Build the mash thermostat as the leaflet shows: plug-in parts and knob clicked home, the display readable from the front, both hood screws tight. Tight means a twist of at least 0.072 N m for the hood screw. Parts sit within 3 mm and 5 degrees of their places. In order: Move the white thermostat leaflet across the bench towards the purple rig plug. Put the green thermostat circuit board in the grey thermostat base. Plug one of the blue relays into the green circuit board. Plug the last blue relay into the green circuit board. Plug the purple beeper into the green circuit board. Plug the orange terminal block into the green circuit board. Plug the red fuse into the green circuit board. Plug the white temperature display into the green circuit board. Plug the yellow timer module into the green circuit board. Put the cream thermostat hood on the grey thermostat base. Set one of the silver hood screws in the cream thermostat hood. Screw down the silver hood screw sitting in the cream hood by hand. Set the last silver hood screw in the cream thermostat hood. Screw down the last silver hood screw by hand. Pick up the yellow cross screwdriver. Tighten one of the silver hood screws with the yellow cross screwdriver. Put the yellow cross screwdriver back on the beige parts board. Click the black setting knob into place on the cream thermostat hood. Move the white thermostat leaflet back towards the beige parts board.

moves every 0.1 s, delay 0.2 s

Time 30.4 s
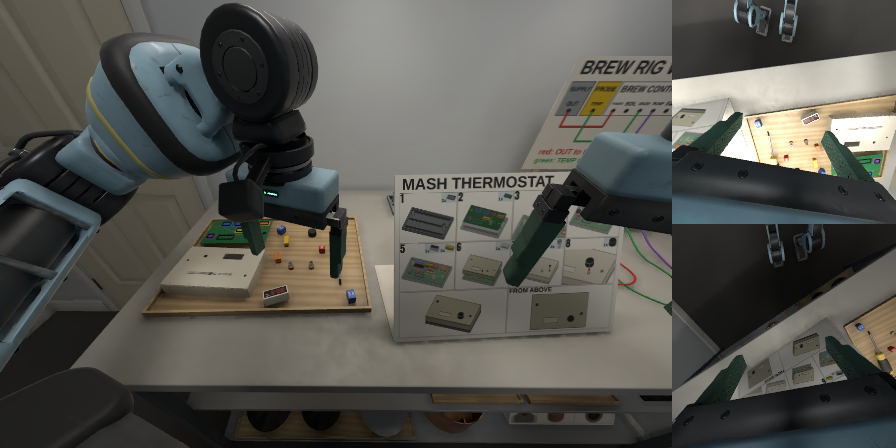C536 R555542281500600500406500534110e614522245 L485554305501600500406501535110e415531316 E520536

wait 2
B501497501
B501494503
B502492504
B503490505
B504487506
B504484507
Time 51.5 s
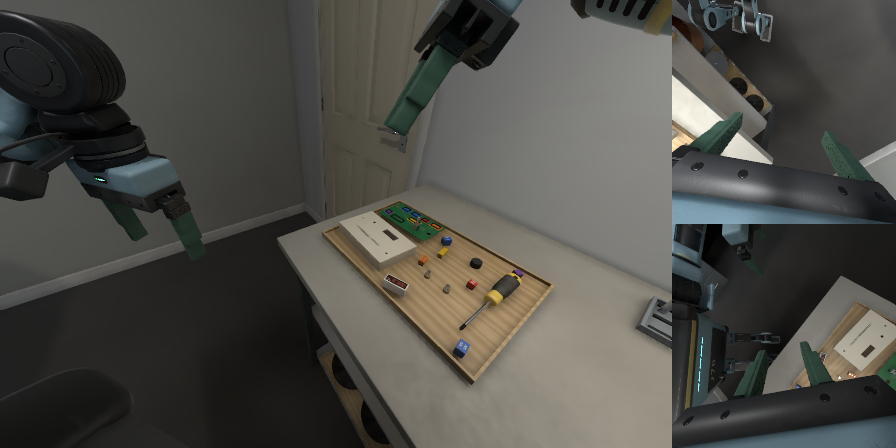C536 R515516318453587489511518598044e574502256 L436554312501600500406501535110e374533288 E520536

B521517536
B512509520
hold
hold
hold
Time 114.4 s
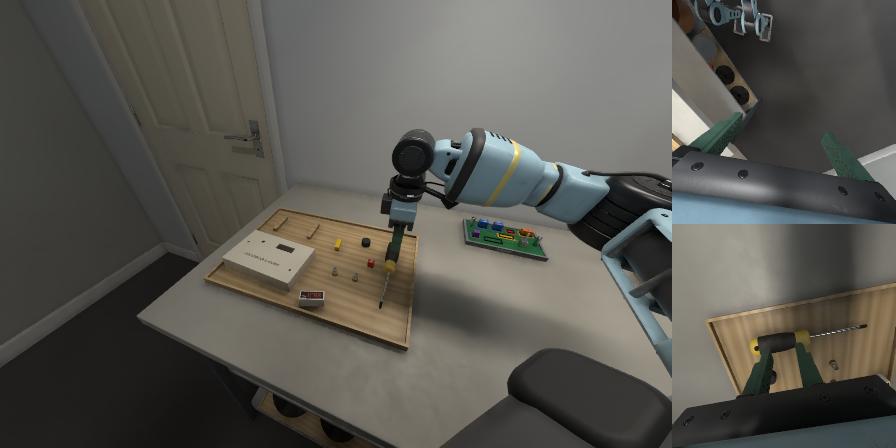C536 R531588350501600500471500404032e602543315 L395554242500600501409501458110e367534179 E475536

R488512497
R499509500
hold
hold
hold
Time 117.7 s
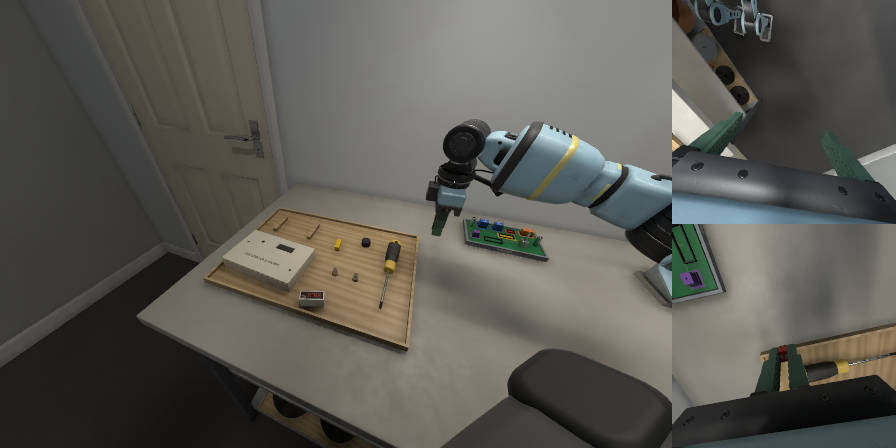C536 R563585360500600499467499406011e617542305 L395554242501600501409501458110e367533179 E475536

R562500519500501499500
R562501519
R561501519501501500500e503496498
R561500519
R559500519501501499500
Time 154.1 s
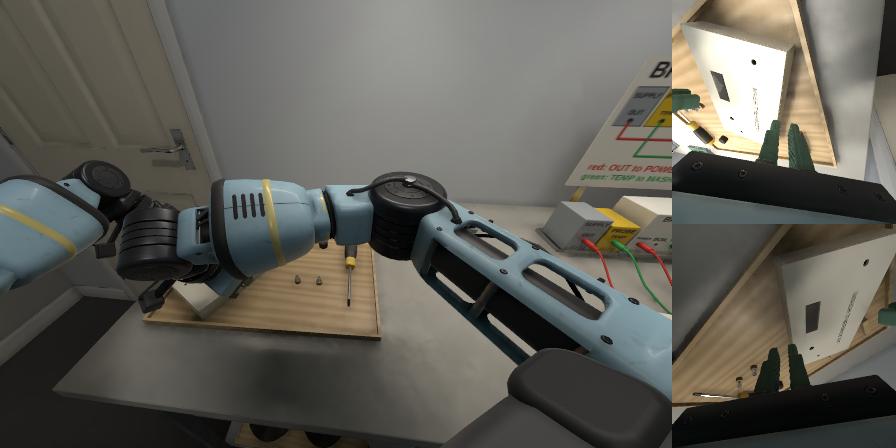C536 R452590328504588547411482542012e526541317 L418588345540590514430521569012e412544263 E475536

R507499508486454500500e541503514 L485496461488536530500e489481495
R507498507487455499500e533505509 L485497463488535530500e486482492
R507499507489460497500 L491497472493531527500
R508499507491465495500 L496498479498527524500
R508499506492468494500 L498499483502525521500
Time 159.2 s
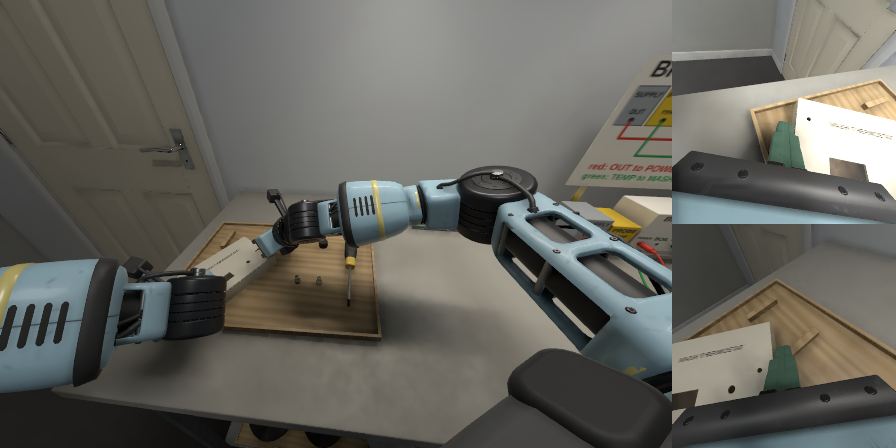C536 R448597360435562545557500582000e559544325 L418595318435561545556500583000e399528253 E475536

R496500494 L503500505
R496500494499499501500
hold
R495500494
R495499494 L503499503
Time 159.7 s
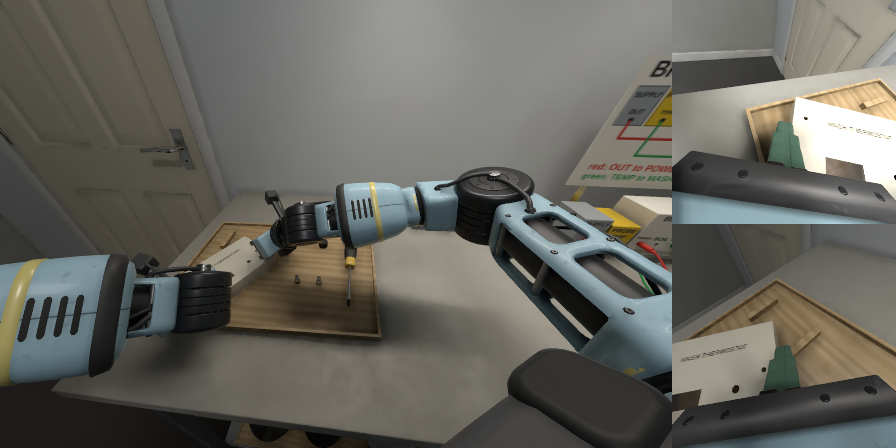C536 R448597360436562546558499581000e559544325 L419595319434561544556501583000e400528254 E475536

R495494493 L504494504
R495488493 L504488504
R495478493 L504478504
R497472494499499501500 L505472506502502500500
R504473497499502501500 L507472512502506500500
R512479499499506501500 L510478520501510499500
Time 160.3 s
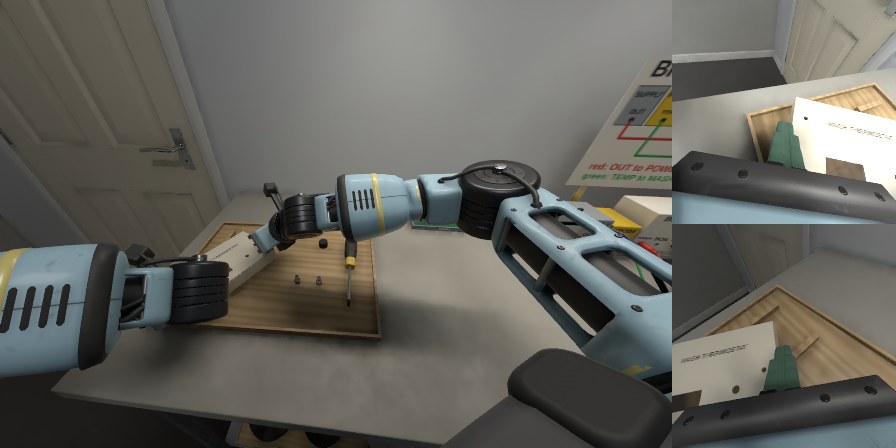C536 R449589360437562547559499581000e559540325 L419588319434561544556501583000e400525252 E475536

R520485503499511501500e513489499 L513483529501514499500
R526489505499514501500 L517488535501517499500
R527492506499515501500 L519491537501519499500e506496503
R525492506499515501500 L520492536501518499500
R517493503499511501500 L517493529501514499500
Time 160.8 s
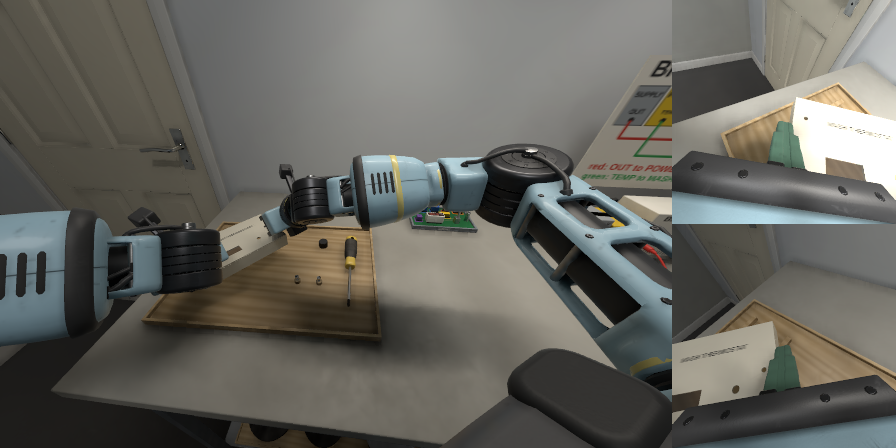C536 R462582366450562560576499565000e567535324 L424580333446562558574501568000e401521252 E475536

R509495499500506501500 L514495520501510499500
R501497496500502501500 L510496511502506499500
hold
hold
L507498502501502499500
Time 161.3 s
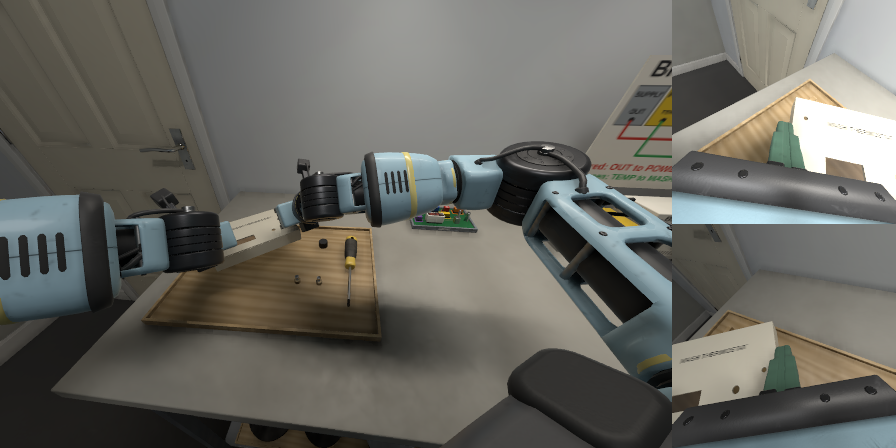C536 R470581368459562567584498554000e569534324 L427579341454561564582501557000e402521253 E475536

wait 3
B500500498
B500500496
B500500493
B500500491
B501499489
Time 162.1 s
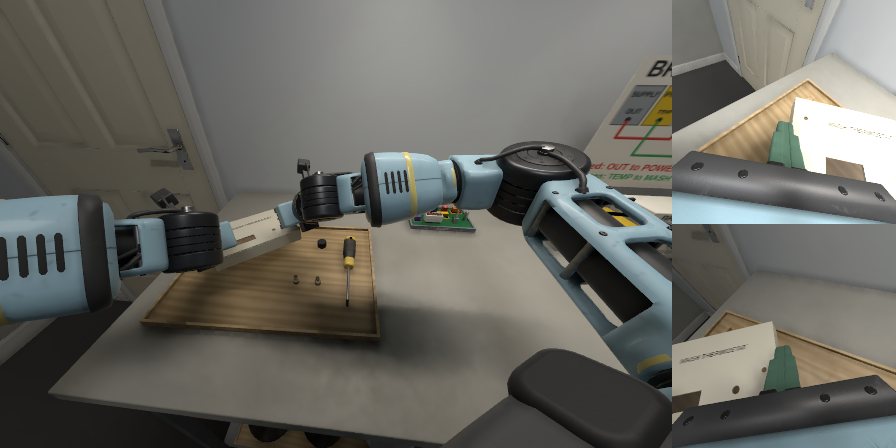C536 R470581368459562567584498554000e569534324 L427579341454561564582501557000e402521252 E475536

B501499487
B501500486
B501500484
B501500484
B500500483
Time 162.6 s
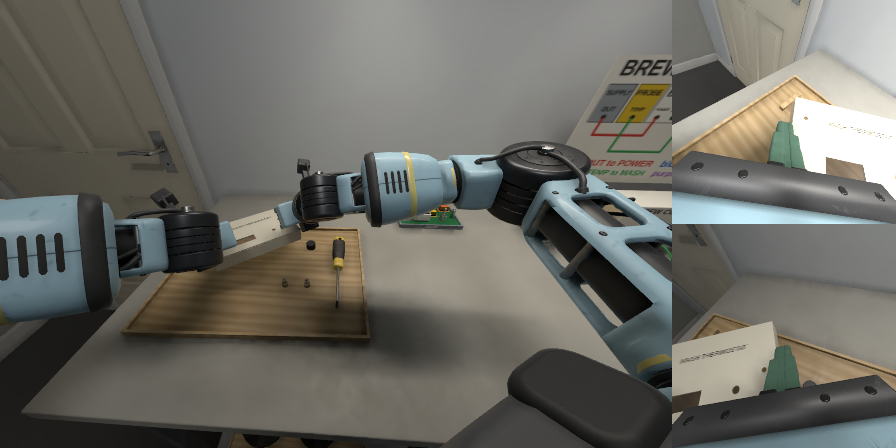C536 R470581368459562567584498554000e569534324 L427579341454561564582501557000e402521253 E475536

B500500483
B501499482
B501499483
B501500484
B501500485
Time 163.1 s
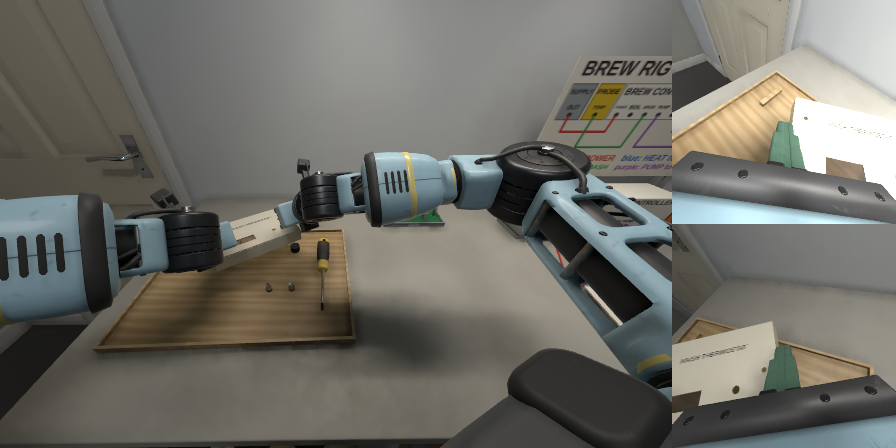C536 R470581368459562567584498554000e568534324 L427579341454561564582501557000e401521252 E475536

B500500487
B500500488
B500500490
B501499492
B501499494
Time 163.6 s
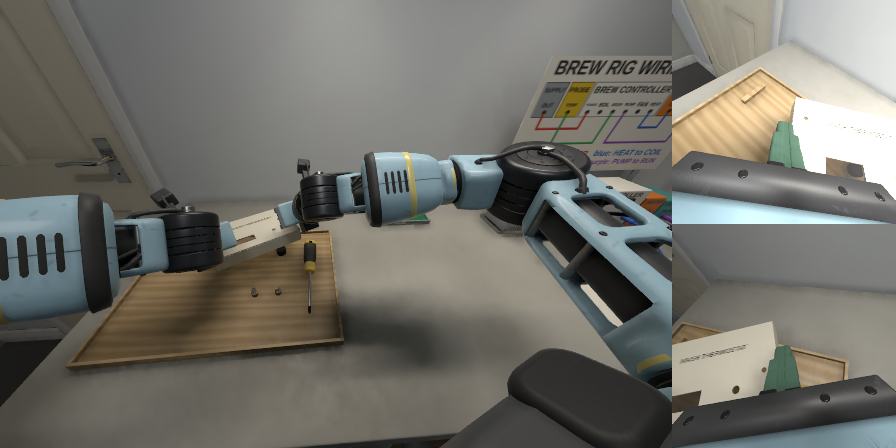C536 R470581368459562567584498554000e569534324 L427579341454561564582501557000e402521253 E475536

hold
B500500499
B500500498
B500500496
B500500494
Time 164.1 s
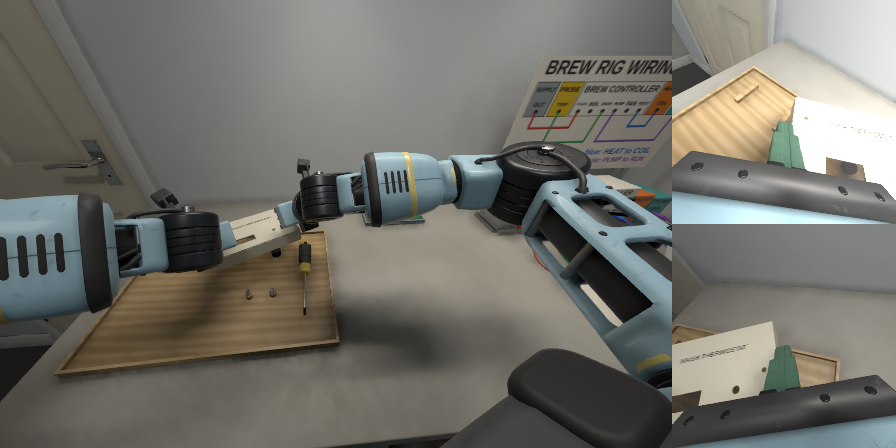C536 R470581368459562567584498554000e569534324 L427579341454561564582501557000e402521253 E475536

B500500492
B500500490
B501500488
B501500486
B501500485
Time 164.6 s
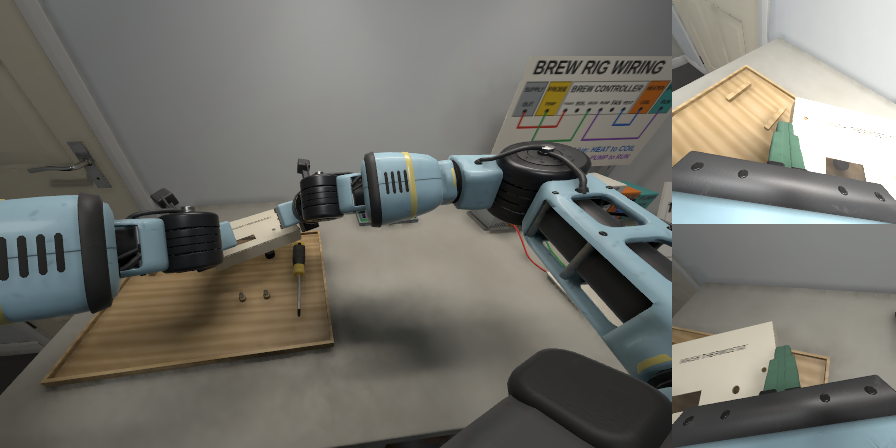C536 R470581368459562567584498554000e569534324 L427579341454561564582501557000e402521253 E475536

B500500484
B500500483
B501499483
B501499483
B501500483
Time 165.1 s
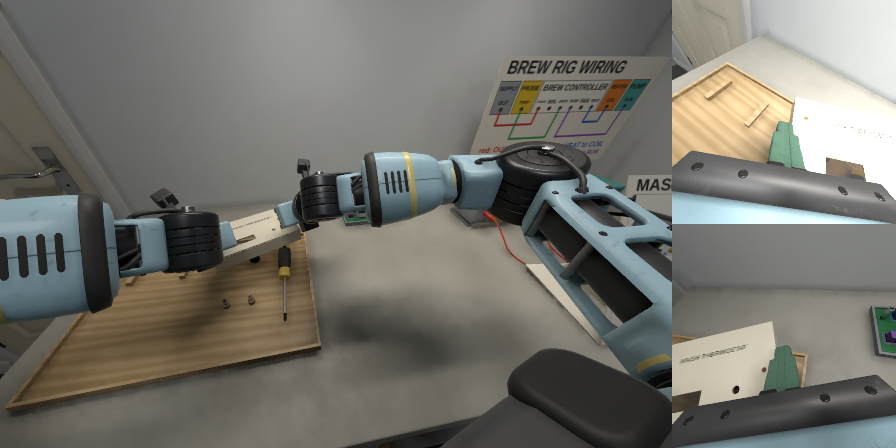C536 R470581368459562567584498554000e569534324 L427579341454561564582501557000e402521253 E475536

B501500483
B501500484
B500500485
B500500487
B501499488
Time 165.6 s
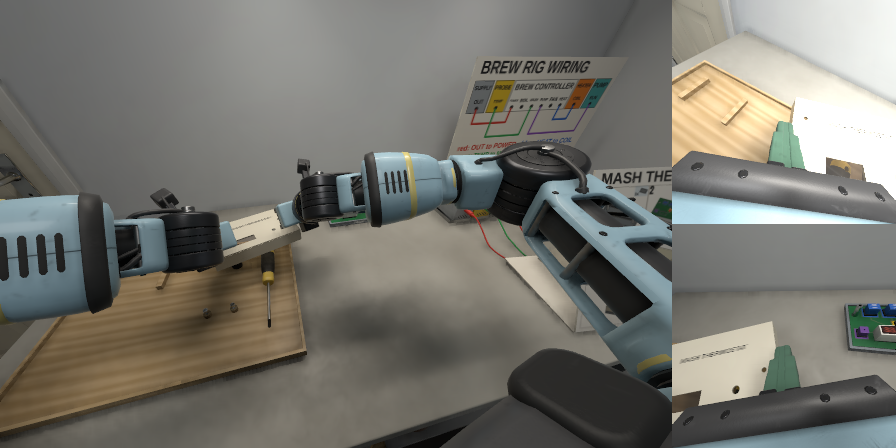C536 R470581368459562567584498554000e569534324 L427579341454561564582501557000e401521252 E475536

B501499490
B500500492
B500500494
hold
B500500499
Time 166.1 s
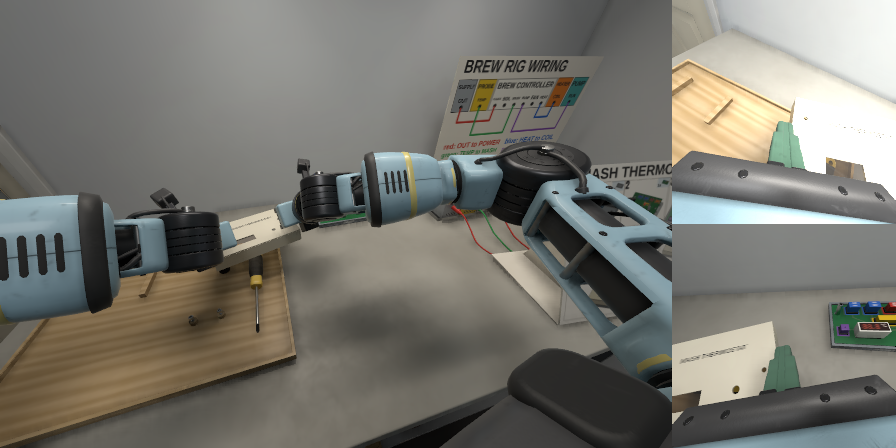C536 R470581368459562567584498554000e569534324 L427579341454561564582501557000e402521253 E475536

B500500498
B500500496
B500500494
B501500492
B501500490
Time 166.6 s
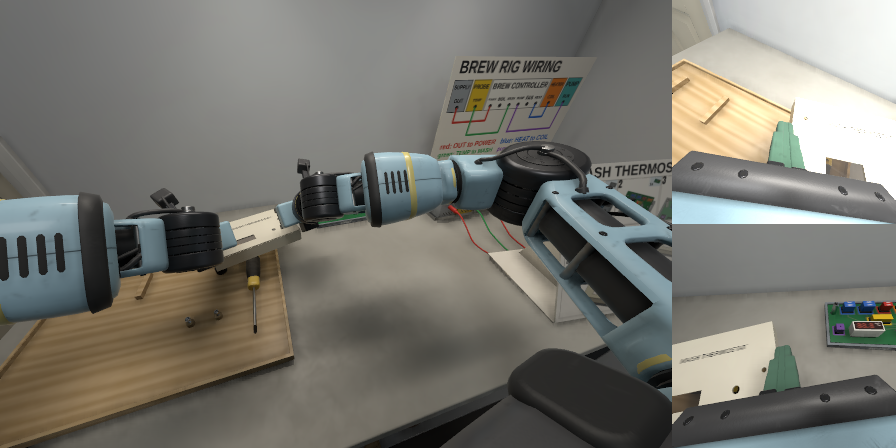C536 R470581368459562567584498554000e569534324 L427579341454561564582501557000e402521252 E475536

B501500489
B500500487
B500499485
B501499484
B501500483
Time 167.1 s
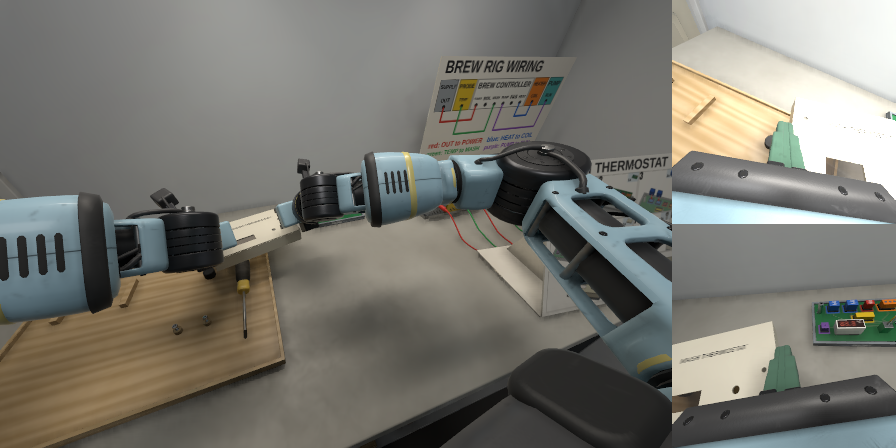C536 R470581368459562567584498554000e569534324 L427579341454561564582501557000e402521253 E475536

B501500483
B501500483
B501500483
B500499483
B500499484
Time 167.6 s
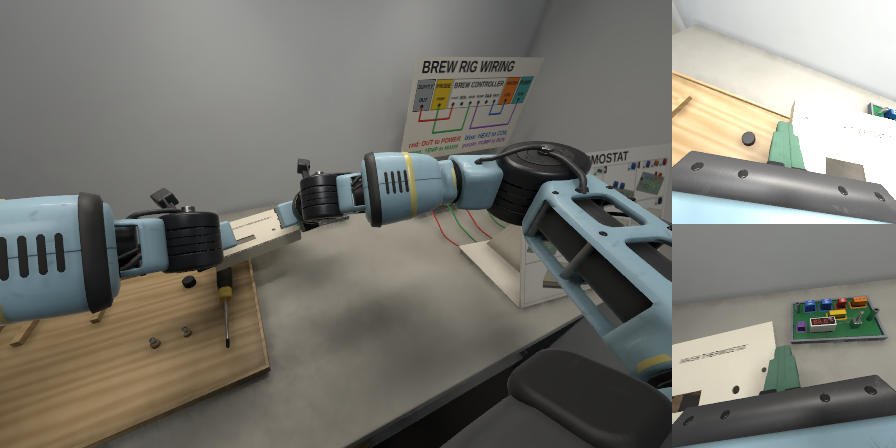C536 R470581368459562567584498554000e569534324 L427579341454561564582501557000e402521253 E475536

B501500486
B501500487
B501500488
B500500490
B500500492
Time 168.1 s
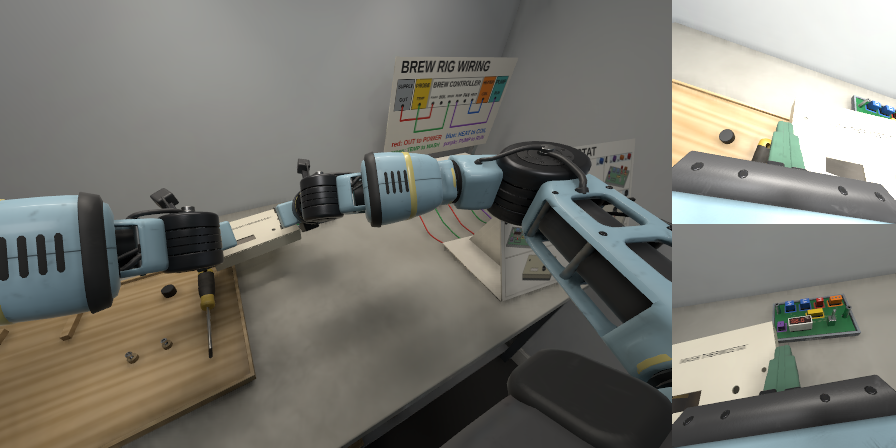C536 R470581368459562567584498554000e569534324 L427579341454561564582501557000e402521253 E475536

B500500494
hold
B500500498
B500500498
B500500495
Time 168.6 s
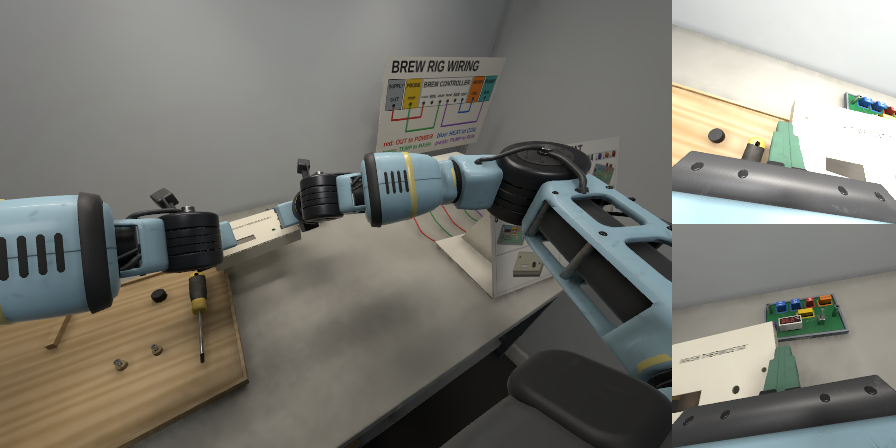C536 R470581368459562567584498554000e569534324 L427579341454561564582501557000e402521253 E475536

B501499492
B501499488
B501500486
B500500485
B500500484
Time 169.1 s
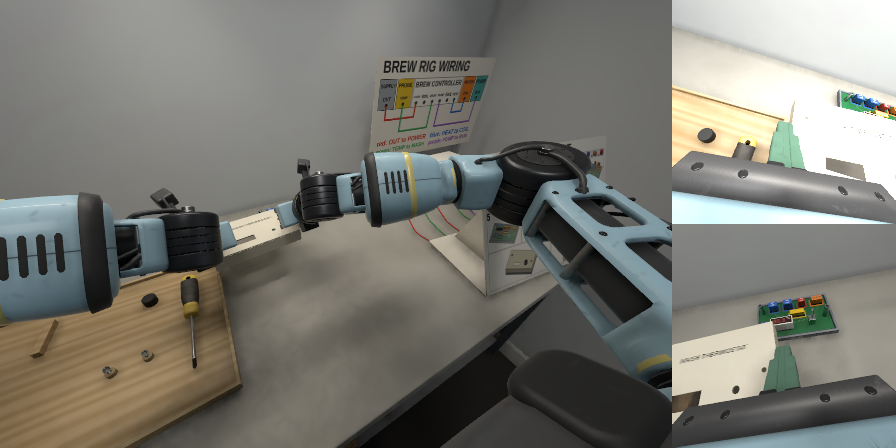C536 R470581368459562567584498554000e569534324 L427579341454561564582501557000e401521252 E475536

B501500484
B501500484
B501499485
B501499487
B500500490
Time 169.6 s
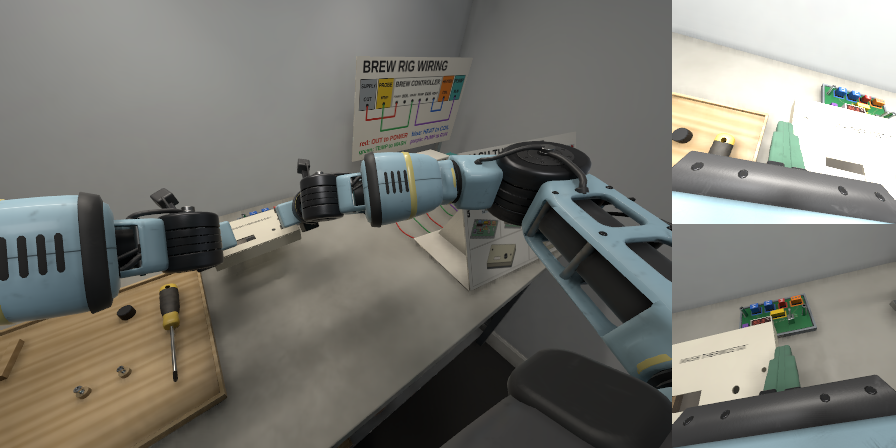C536 R470581368459562567584498554000e569534324 L427579341454561564582501557000e402521253 E475536

B500500493
B500500496
hold
hold
hold
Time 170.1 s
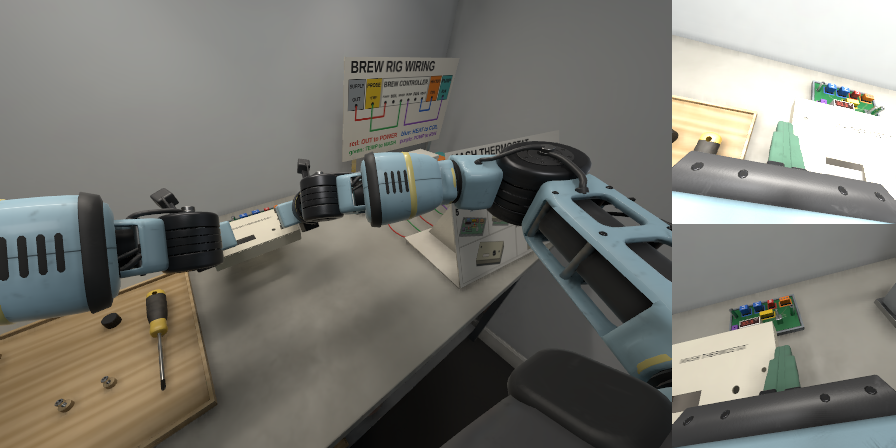C536 R470581368459562567584498554000e569534324 L427579341454561564582501557000e402521253 E475536

R492498501 L505498508
R491498509 L503498516
R489499519499498502500 L501499527
R487499527 L500499535
R487499532 L499498538
R486498533 L499498539
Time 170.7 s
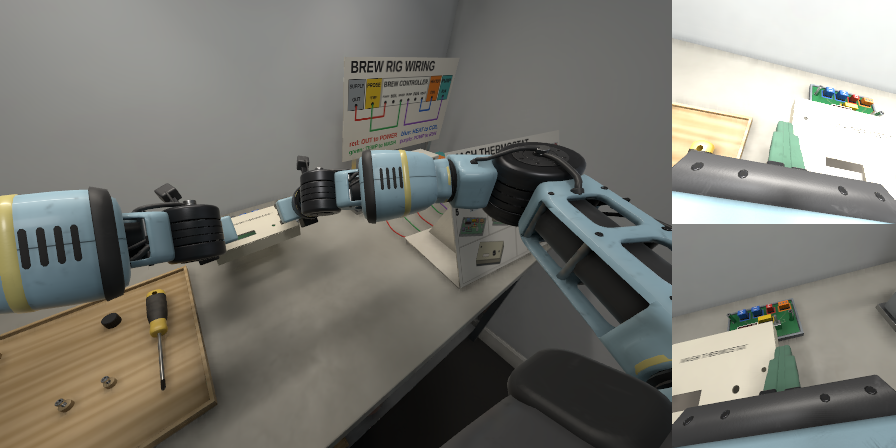C536 R468581376458562566584499554000e566535324 L425579348455561565582501557000e405524256 E475536

R486498533 L499498540
R486498533 L499498540502501500500
R486498533501498502500 L500498540
R487498532 L500498539
R487500527 L501500533
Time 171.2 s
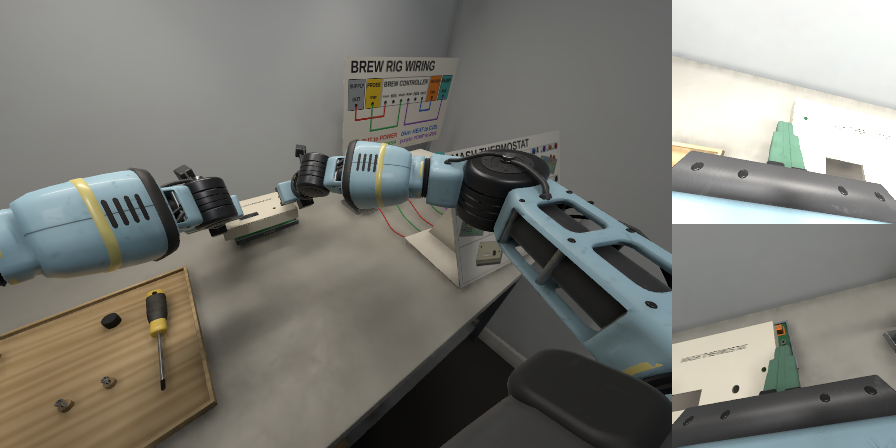C536 R464581394458562566584499554000e558538324 L421579366454561564582501557000e415531263 E475536

R489504519 L502503525
R490509509 L504509516
R492514502e489505498 L506514508
R493514498e494504499 L507515503
R493511496 L507513502
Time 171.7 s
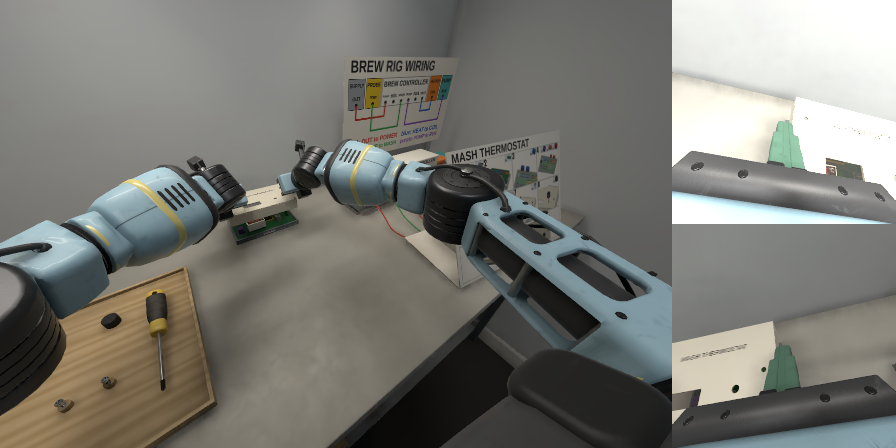C536 R461584408457562566584499555000e545543323 L418581380454561565582501557000e431541269 E475536

R494506495 L507507502
hold
R493499495
hold
R493499496
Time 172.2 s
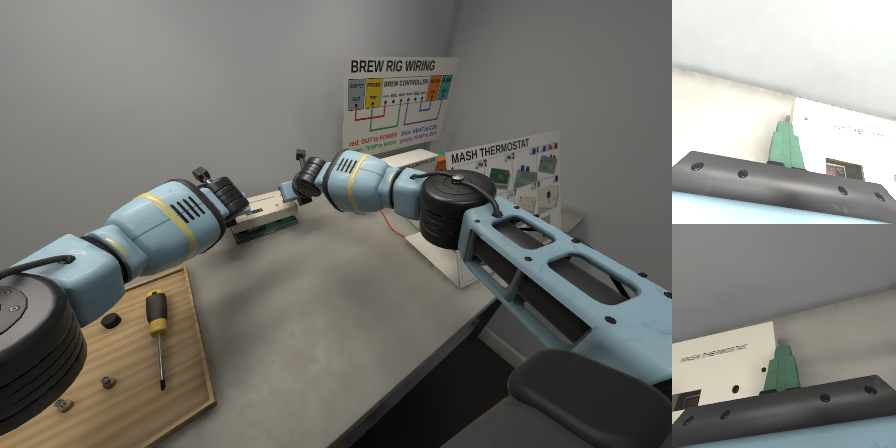C536 R461589408458561567584499554000e544545323 L418586381454561565582501557000e432544270 E475536

hold
hold
hold
R493500496 L506501501
R493502496500498500500 L505503500501501499500
R492502496500497500500 L505505500
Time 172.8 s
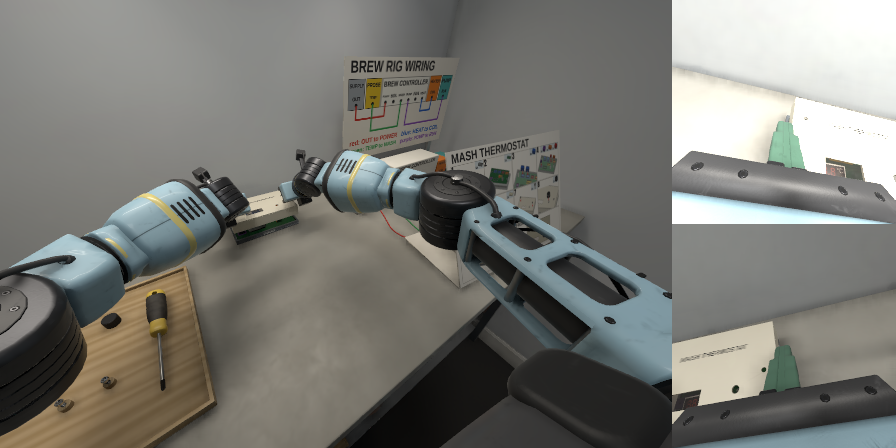C536 R461589408457561566584499555000e544545323 L418587381454561565582501557000e432544270 E475536

R492502496 L505504501501500498500
L505503501
hold
hold
hold
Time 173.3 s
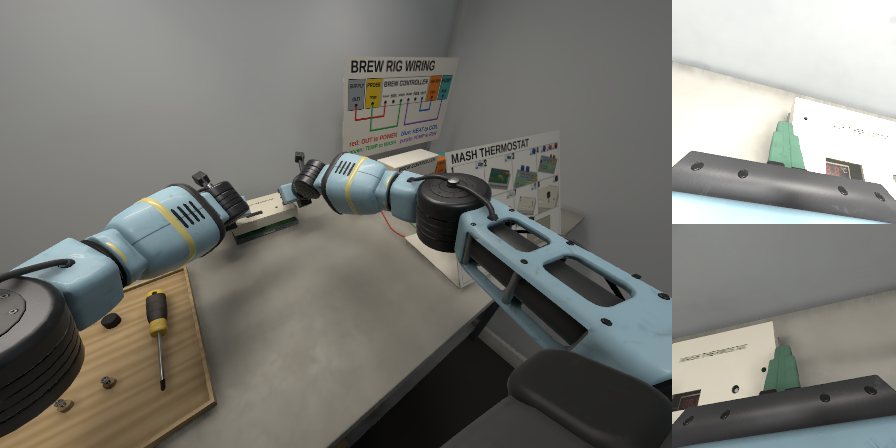C536 R461591408457562566583498556000e543546322 L418589380454561565581499558000e431545269 E475536

hold
R494501496500498501500 L506501501
R493503496 L505504500
R493505496 L505506501
R494504496 L505505501
R494502496 L506503502
R494500496
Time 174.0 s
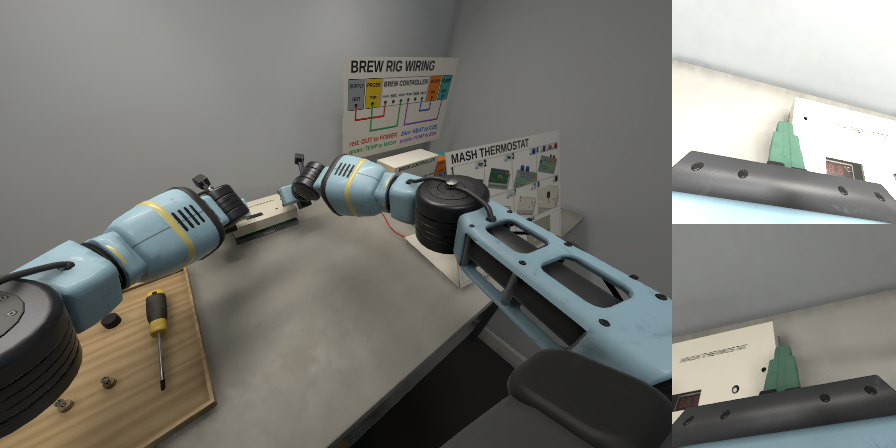C536 R460592408457562566583498556000e543547322 L417590380454561565581499558000e431546269 E475536

hold
hold
hold
R494501496 L506501501
R494503496 L506503501501501500500
R494504496 L506504502
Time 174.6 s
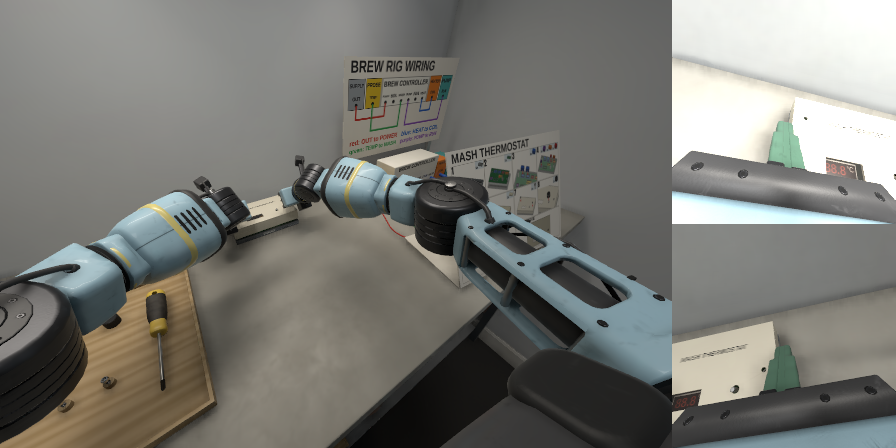C536 R460593408457562566583498556000e543547322 L418591380454561565581499558000e431547269 E475536

R494504496 L506504502
R494502496 L506503502
R494501496
hold
hold
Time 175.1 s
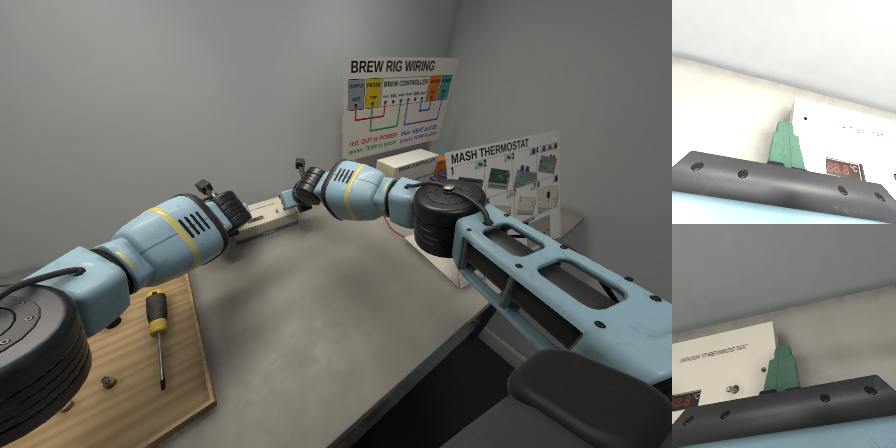C536 R460595409457561566583498556000e542548322 L418593380454560565581500558000e431548270 E475536

hold
R498500499 L501501499500501499500e495494498
R503499501 L498500495
R507495501 L495496492
R511488500 L494488489
R514477494 L500478485
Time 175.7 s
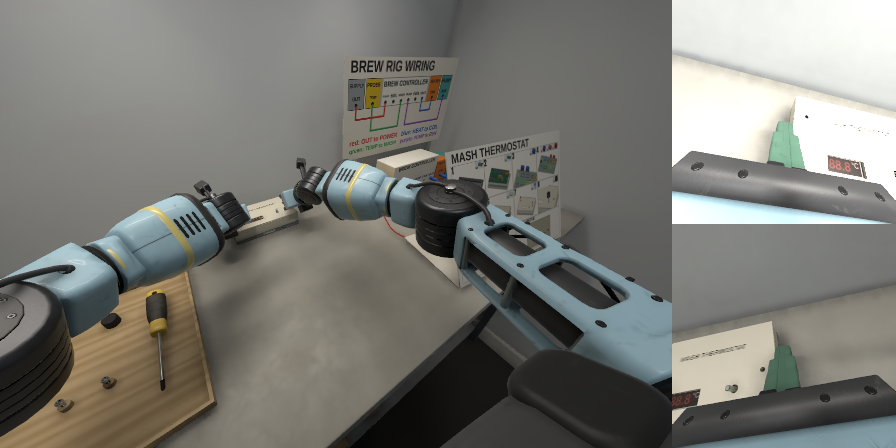C536 R462594409456561565582499557000e545548323 L417592378455561565582499558000e427545268 E475536

R515470489 L505471482
R512473489 L506474485
R508482492 L504482489
R504492496 L501491495
hold
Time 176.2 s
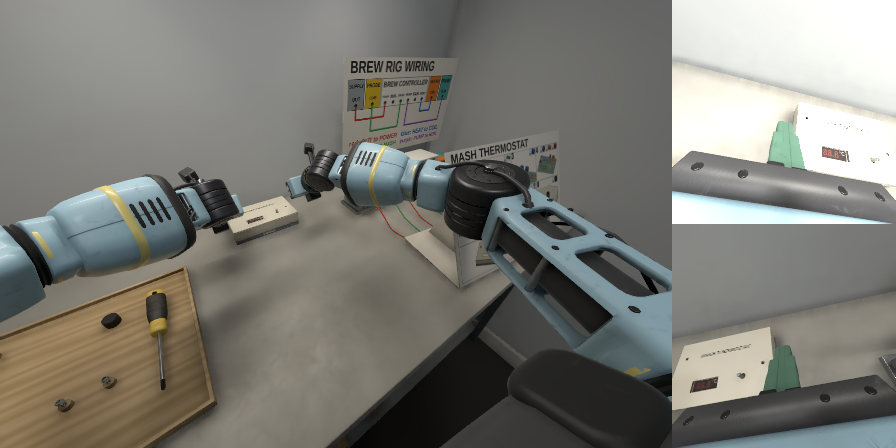C536 R468583405455561565582499557000e555541325 L418581371455560566582499557000e418535265 E475536

hold
hold
R501492498499502501522 L497493495500496499530
R503485493497505502500 L491488488499491497500
R510488483493514504500e509485499 L479490475499482494500e491487493
R516497473489523506500 L469499462498474491500e486488491
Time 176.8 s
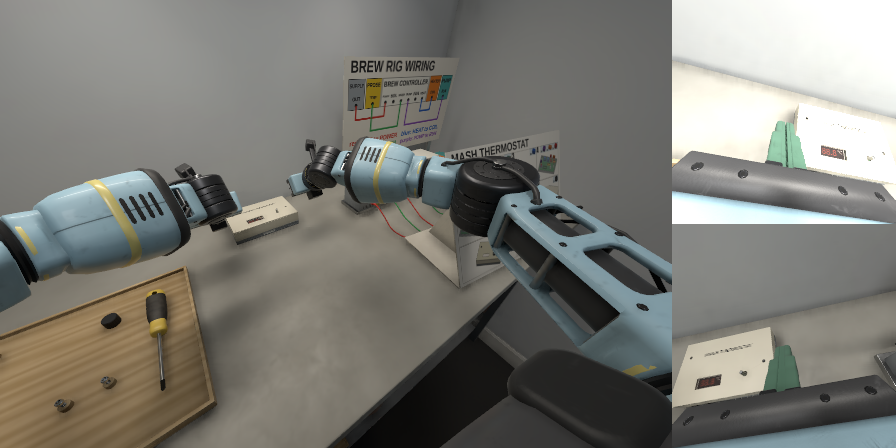C536 R469579404456561566583500555010e558538324 L418578369453561564579498561015e416531263 E475536

R518502468487528507500 L465501456498470490500
R519503466486529507500 L465502454497468490500
R519503465485529507500 L466503454497468489500
R519502466485529508500 L467502455497468489500
R519503465486529508500 L467502454497468490500e483499489
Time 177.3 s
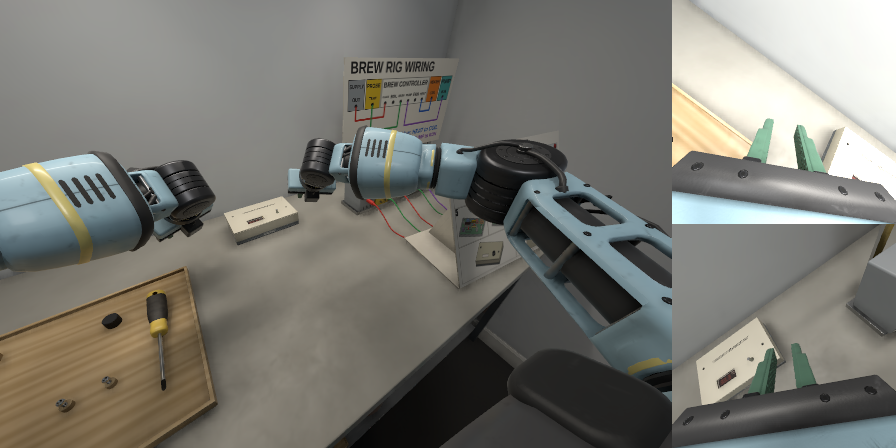C536 R478578389478572566597518513022e563533324 L402577348440572534540490591030e407528258 E475536

R519503464486529507500 L468502454497468490500e482499487
R518503463485529507500 L469502454497467489500e481500485
R517502463485529507500 L470501455497468489500e481502486
R518503463485529508500e507497499 L470502454497468489500e479503484
R517503463486529508500 L471502455498468490500e478504481
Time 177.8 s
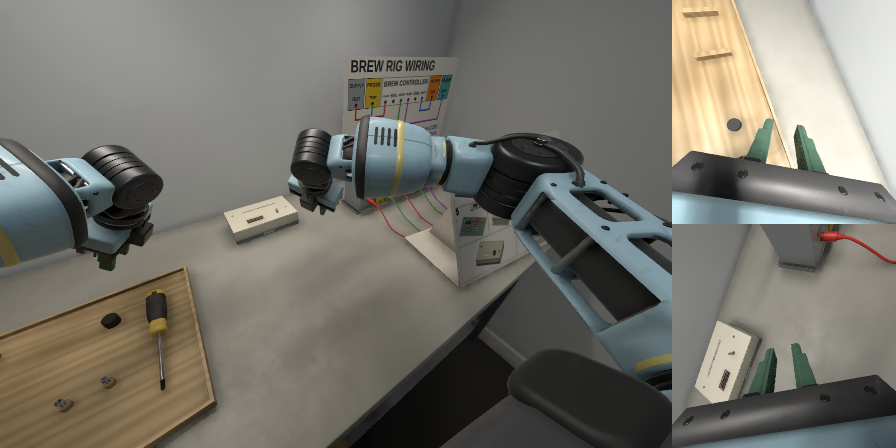C536 R488579370498585552585528456022e565532324 L385578324447585496481493598030e397527251 E475536

R517501463486529507500 L471501457503468492500e473503474
R516502462485529507500 L471502459508469495500e469502467
R516502462485529508500 L470501459510469497500e468502459
R515503462485529508500 L471501460510469497500e471504458
R515502462485529507500 L470500460510469496500e474503457
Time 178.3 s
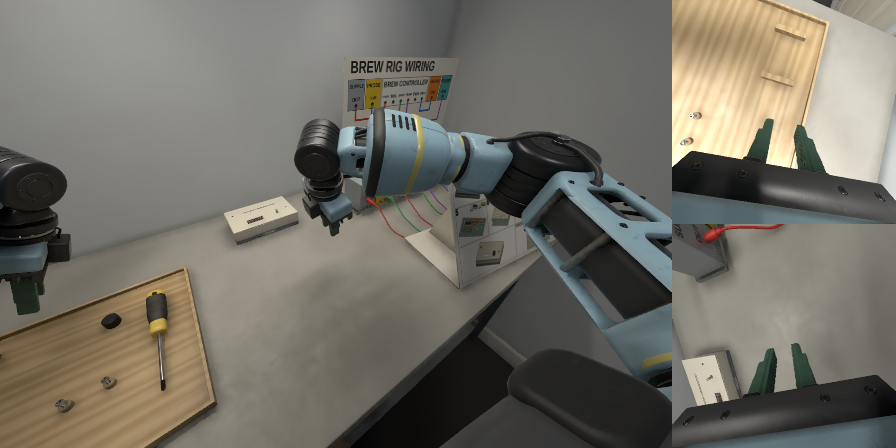C536 R497580351506596527546521414022e572532323 L370579301469592477430494571030e382529235 E475536

R514500464486527507500 L470500461510469496500
R511501471488522506500 L471502461510469497500
R507500480491515504500 L471500462510469497500
R503501490495508502500 L470500462510469497500
L469501463510469497500
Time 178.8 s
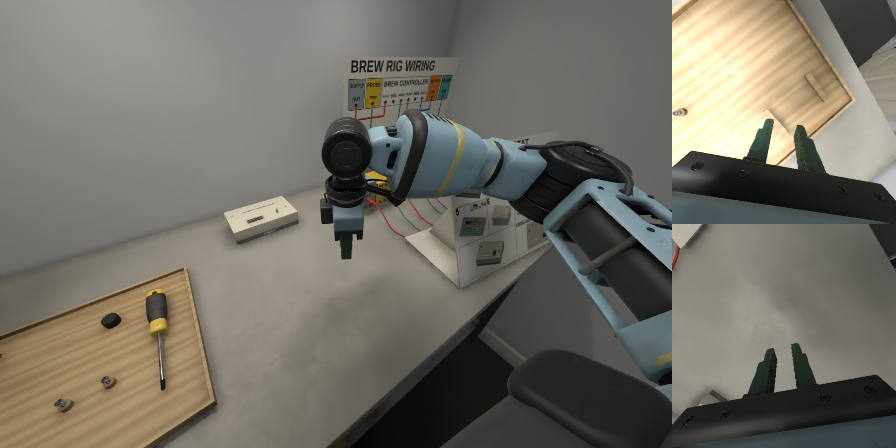C536 R504580333501600503500503400022e581535322 L354579279488598483402491519030e370532211 E475536

L471501464510470497500e493504456
L474500467509473497500
L480500475507480498500
R500500500 L487501485504487498500
R500500500 L494500493502494499500
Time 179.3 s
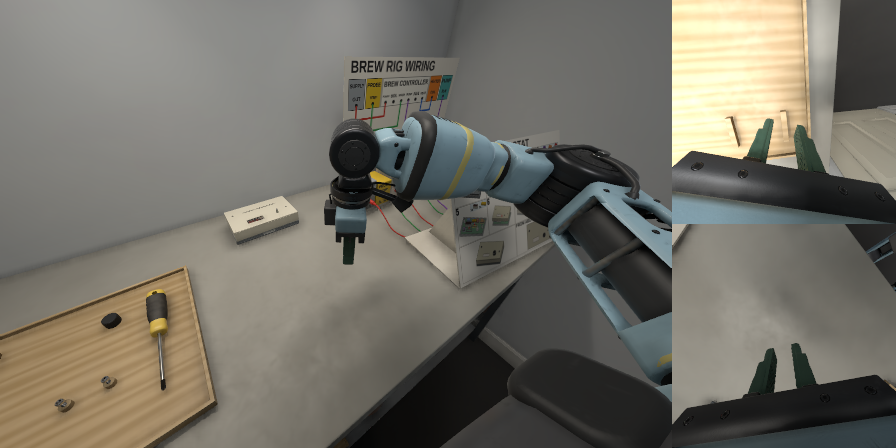C536 R505580332500600500495500400022e582535322 L340579262498600496405497468030e366534192 E475536

hold
hold
hold
hold
B500500505
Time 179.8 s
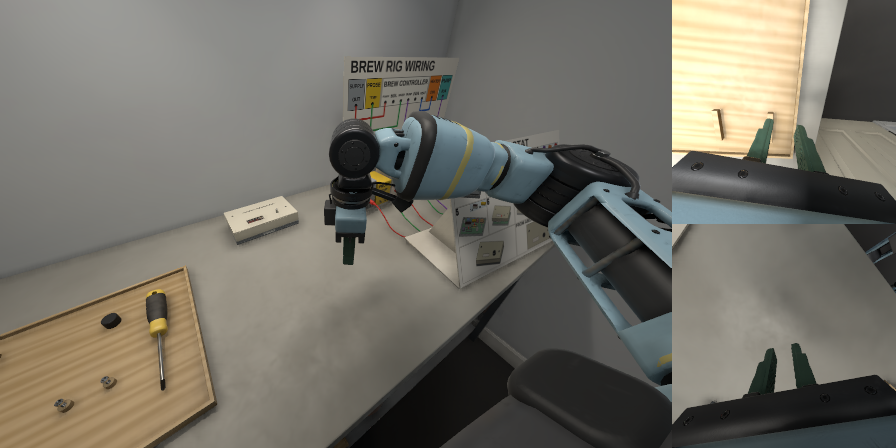C536 R505580331500600500496500400022e581535322 L337579257500600500410500457030e366535188 E475536

B500500515
B501501526
B501501536
L499501500 B501501546
B501502555
B501502561
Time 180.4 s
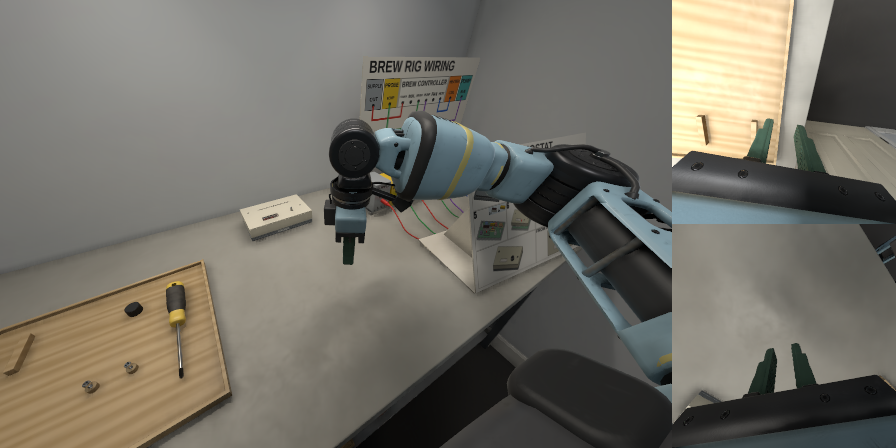C536 R505580331500600500496500400022e579535323 L337579257500600500409500458030e366535185 E475536

B501502568
B501502573
B501502577
B501502579
B502502580
